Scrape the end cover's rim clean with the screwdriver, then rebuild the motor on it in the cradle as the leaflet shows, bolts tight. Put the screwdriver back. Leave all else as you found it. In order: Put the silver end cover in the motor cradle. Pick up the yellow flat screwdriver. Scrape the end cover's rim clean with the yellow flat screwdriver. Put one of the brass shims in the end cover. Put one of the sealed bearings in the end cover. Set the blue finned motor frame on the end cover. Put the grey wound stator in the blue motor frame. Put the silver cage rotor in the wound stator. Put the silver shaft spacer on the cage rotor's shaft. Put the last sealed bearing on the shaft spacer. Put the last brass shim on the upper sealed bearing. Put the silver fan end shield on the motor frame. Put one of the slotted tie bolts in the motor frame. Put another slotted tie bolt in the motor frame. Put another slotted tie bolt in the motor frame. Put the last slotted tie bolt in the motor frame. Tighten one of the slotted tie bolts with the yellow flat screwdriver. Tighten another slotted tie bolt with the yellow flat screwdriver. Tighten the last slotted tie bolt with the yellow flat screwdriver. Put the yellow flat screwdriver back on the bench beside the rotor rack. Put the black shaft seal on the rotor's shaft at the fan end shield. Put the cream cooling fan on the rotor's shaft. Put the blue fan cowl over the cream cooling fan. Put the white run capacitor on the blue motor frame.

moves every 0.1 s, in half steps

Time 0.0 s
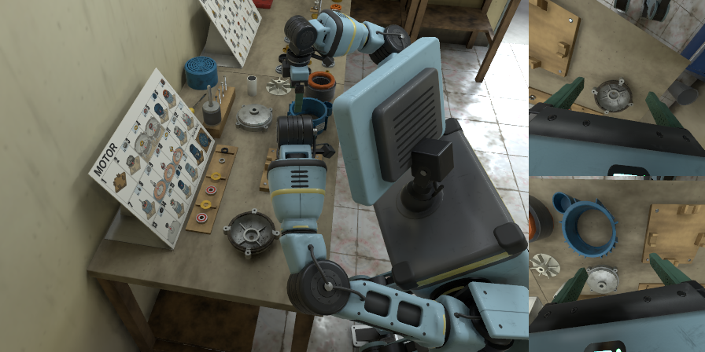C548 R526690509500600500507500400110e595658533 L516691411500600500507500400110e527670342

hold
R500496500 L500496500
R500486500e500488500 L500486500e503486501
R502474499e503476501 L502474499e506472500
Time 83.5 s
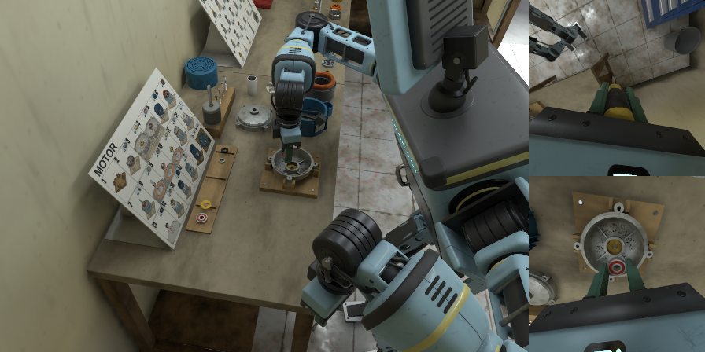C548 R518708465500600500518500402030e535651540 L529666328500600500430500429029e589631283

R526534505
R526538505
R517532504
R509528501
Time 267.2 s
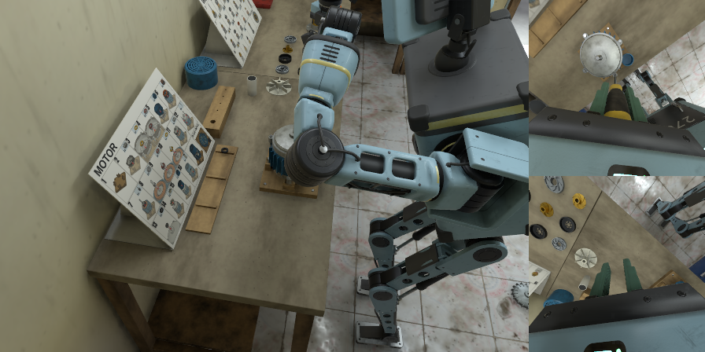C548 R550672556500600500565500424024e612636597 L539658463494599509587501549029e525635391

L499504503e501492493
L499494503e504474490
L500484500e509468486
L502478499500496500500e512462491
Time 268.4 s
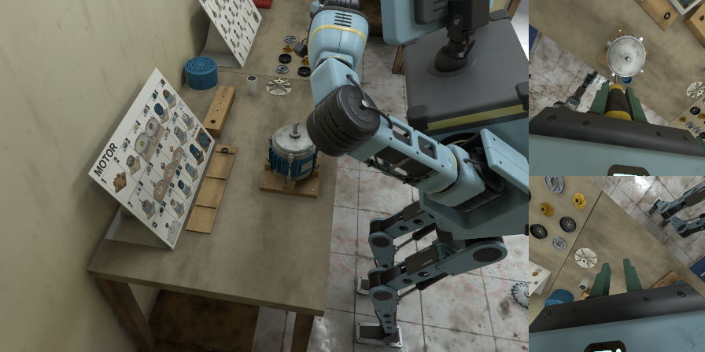C548 R550672556500600500565500424024e612637597 L536653463491600497465500594029e535610388

L491498495500390500500e518470508
L491498495500390500500
L493498494500394500500
L494500496500398500500
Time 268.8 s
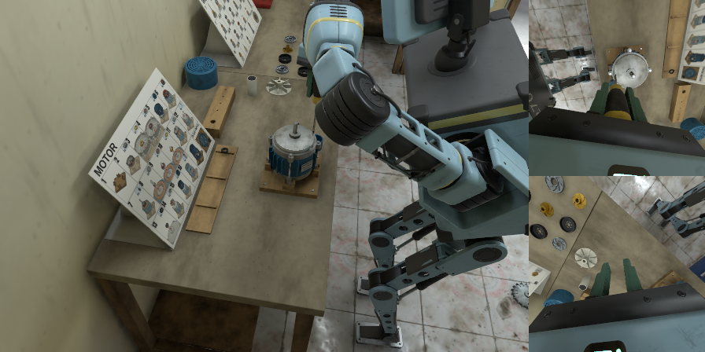C548 R550673556500600500565500424024e612636597 L535653462496600491408500538029e539605390

L495500498500416500500
L496500500500438500500
L497500499500466500500
hold
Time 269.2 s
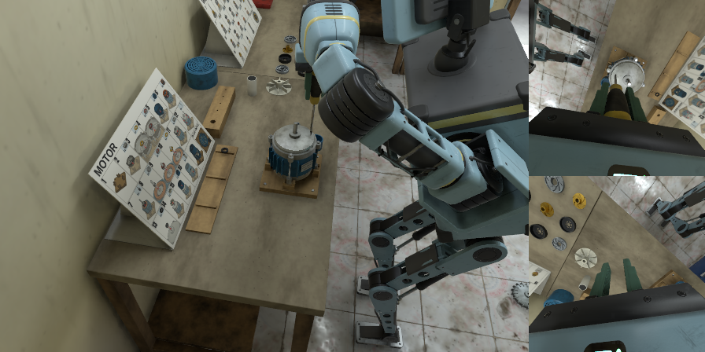C548 R550672556500600500565500424024e612636597 L534653462500600490400500500029e540603390

hold
L500498500500500500500
hold
hold
hold
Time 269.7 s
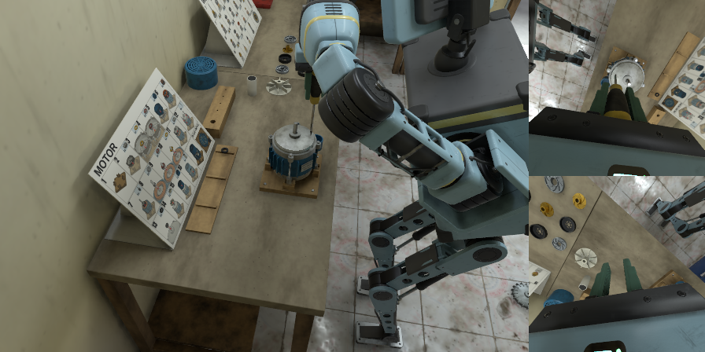C548 R550672556500600500565500424024e612636597 L534652462500600490400500500029e540603390

L510504492505500502500
L520510481512500504500
L526512474518500501500
L528516474518500501500e493524438
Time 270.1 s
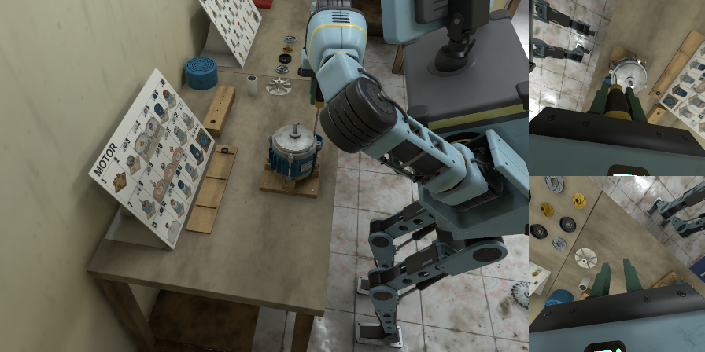C548 R550672556500600500565500424024e612636597 L537654459498600498400498500029e540604382

L519520482516500502500e490528454
L507522495512500502500
L502516499
L500510500
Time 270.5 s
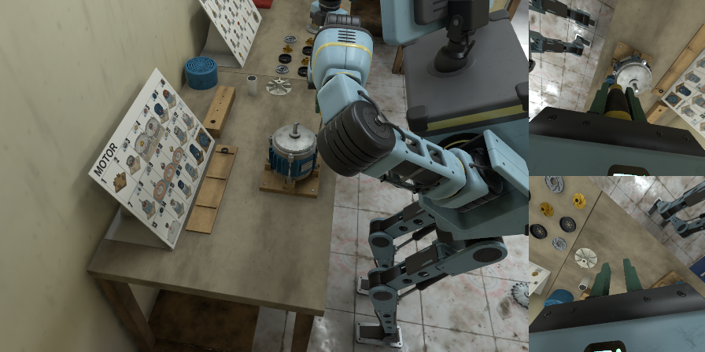C548 R550672556500600500565500424024e612637597 L540658456497600507400497500029e538608375

L500506500
L500508500
L503508501
L504508500
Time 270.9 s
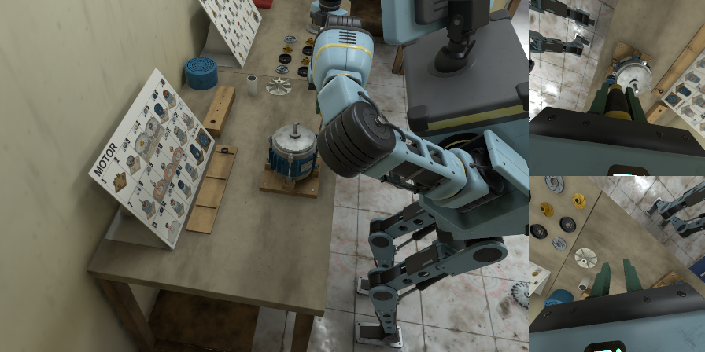C548 R550672556500600500565500424024e612637597 L540659456496600507400496500029e538608375

L506508500
L506508500
L506508500
L509508501
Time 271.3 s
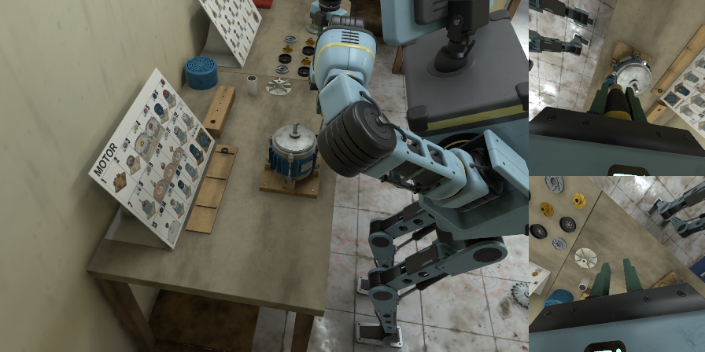C548 R550673556500600500565500424024e612637597 L541659456495600507400495499029e539608375

L509508501
L509508501
L511508500
L511508500500502494500
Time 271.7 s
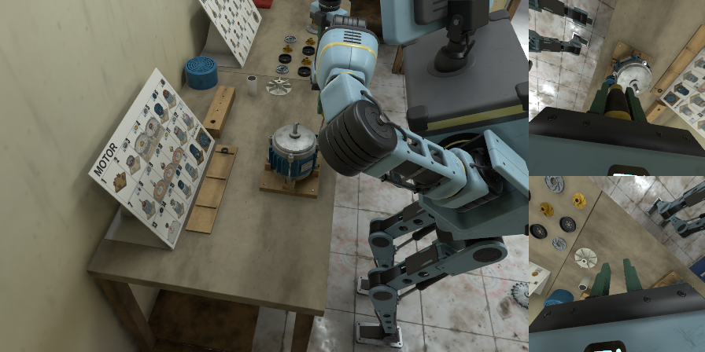C548 R550673556500600500565500424024e612637597 L541659456493600507400493499029e539608375

L511508500
L513508501
hold
L511508500
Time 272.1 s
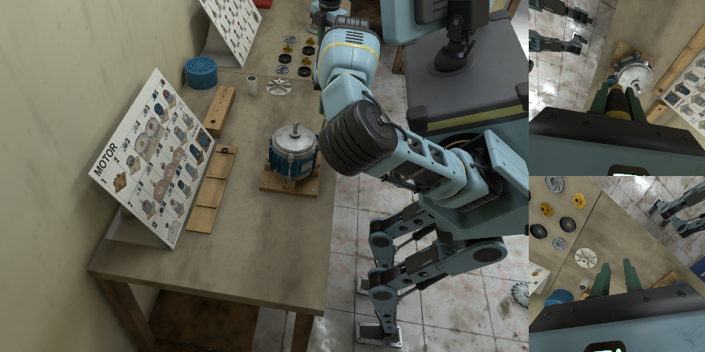C548 R550673556500600500565500424024e612637597 L542659456493599508400494499029e539607375

L502508499499512492500
L496508500499520492500
L494510500497524493500
L492510501498524494500
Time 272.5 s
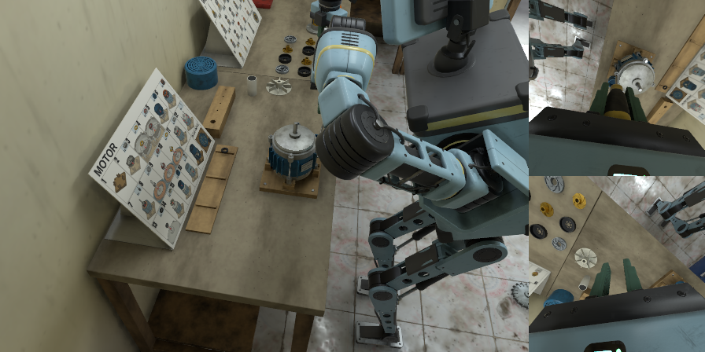C548 R550672556500600500565500424024e612637597 L541659456496600508401495511029e538610375

L492510501499524496500
L492512501499524498500
L493512503499524498500e494508502
L493512503499524498500
